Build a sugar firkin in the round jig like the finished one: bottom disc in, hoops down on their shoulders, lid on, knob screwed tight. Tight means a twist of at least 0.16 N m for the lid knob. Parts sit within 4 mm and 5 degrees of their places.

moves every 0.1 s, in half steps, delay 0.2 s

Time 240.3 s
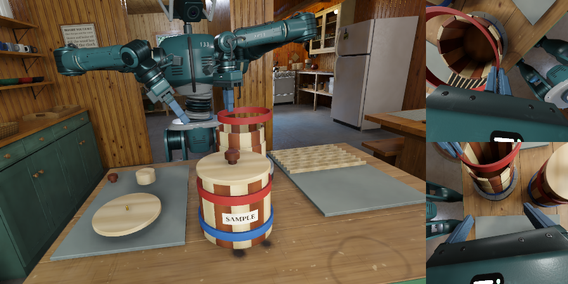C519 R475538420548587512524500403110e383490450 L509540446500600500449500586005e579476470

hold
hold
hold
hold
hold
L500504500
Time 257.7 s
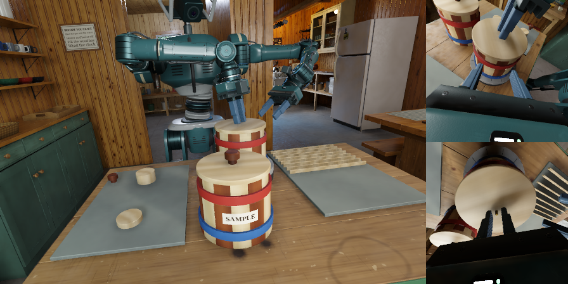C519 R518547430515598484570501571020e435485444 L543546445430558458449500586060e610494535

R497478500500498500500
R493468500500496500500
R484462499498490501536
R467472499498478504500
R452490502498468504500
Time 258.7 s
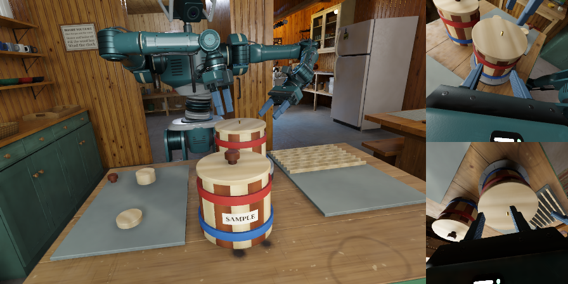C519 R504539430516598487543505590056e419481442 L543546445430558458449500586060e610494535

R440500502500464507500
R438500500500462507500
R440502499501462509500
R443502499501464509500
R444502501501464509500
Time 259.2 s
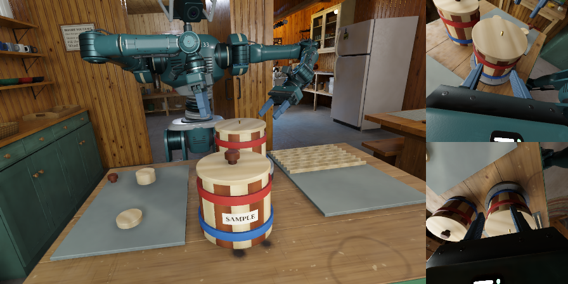C519 R488539430513599492509507599056e405482443 L543546445430558458449500586060e610494535

R441502500501464509500
R441504500503462508500e458496513
R440506502503462508500
R440508502503462508500
R440512502501464509500
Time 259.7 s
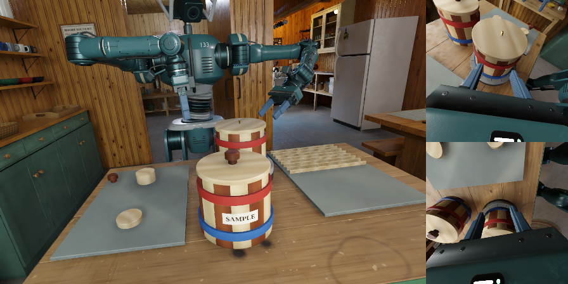C519 R474540430508600496478506597056e396482446 L543547445430558458449500586060e610494535

R440516502502464506500
R438518500502462506500
R437520498502462506500
R437520498501462504500
R436522500500462503500
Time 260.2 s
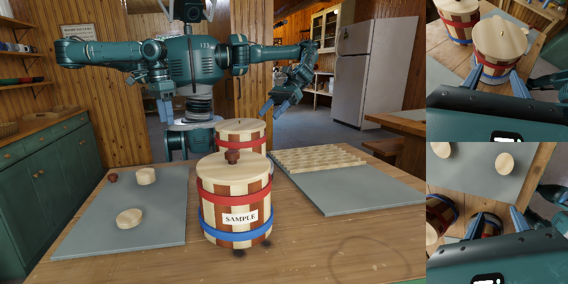C519 R455544430502600500442501582056e381485451 L543546445430558458449500586060e610494535

R434524501500462503500
R434528501501462502500
R434530501500462500500e453510537
R435532502500462500500 Le500496500
R434532501500462500500
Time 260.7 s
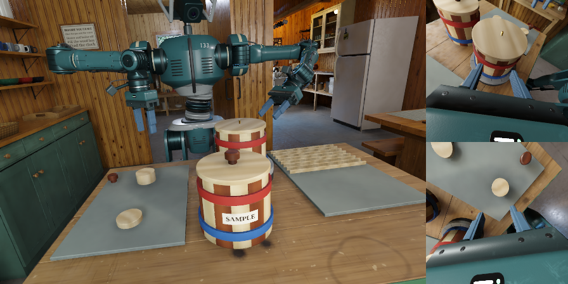C519 R440550430500600500420500560056e371488458 L543546445430558458449500586060e610494535

R436534500501462502500
R434532498500462500500e465506540
R433534499500462500500
R433534499500462500500
R434538501500464500500
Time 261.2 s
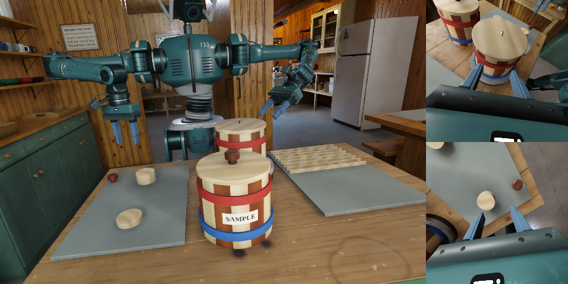C519 R422558430500600501404500528056e359491469 L543546445430558458449500586060e610494535

R440552502500466500500
R448562500498472501500
R468564501498482501500
R487556499
R500542500
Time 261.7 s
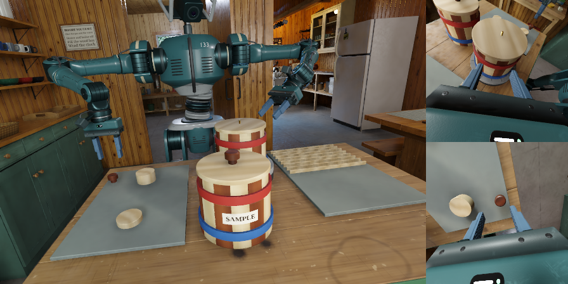C519 R406571430500600500400500496056e352495479 L543546445430558458449500586060e610494535

R503528500
R501518502
R500512500
hold
hold
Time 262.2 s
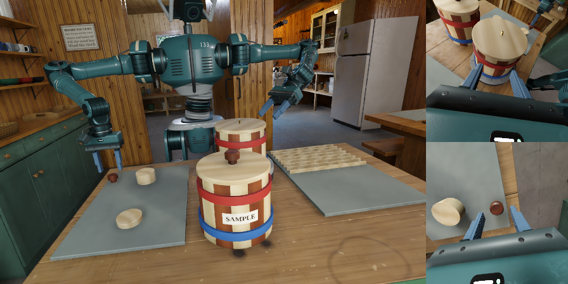C519 R404581430500600500400500493056e353498478 L543546445430558458449500586060e610494535

hold
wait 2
R501504502
R503510500
R502516499
R500520497
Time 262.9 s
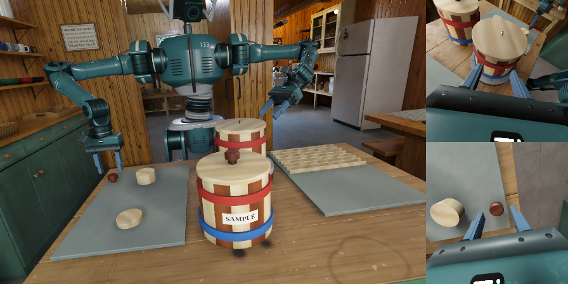C519 R404583430500600500400500493056e353499477 L543546445430558458449500586060e610494535

R502520499
R500520500e506500491
R500516500
R500512497
hold
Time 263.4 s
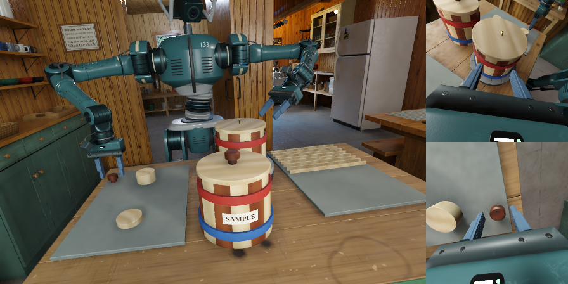C519 R404587430500600500400500493056e354500476 L543547445430558458449500586060e610494535

hold
hold
R500500500500500500495
hold
R500500500500500500495
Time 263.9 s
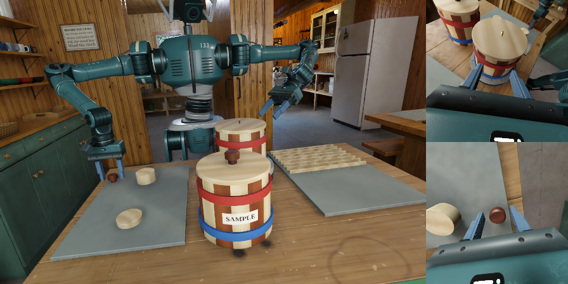C519 R405589430500600500400500493056e355500475 L543546445430558458449500586060e610494535

R501500502500500500495
R501500502500500500495
R500500500500500500495
R499500498500500500495
R500500500500500500495
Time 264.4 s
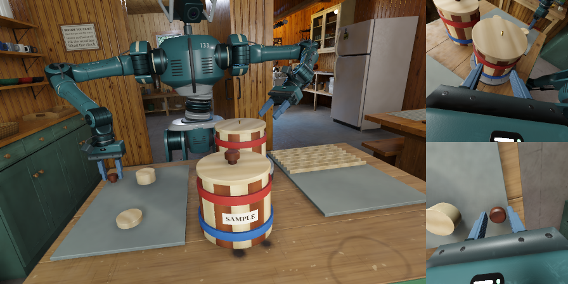C519 R405589430500600500400500493041e355500475 L543546445430558458449500586060e610494535

R500500500500500500495
R500500500500500500495
R500500500500500500495
hold
R500500500500500500495
